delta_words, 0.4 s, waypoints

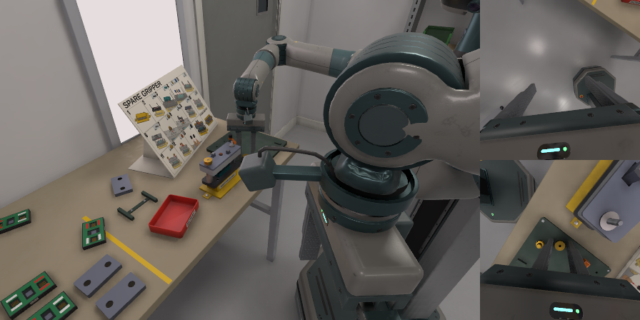R 18 578 827, 0 100 0, -100 0 8, 36. L 97 328 162, 0 100 0, -3 0 100, 128. Base. Camera 604, 0 59 81, 100 1 0

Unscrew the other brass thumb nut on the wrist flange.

R up 5 near 1 open 1 L right 0 B500500500
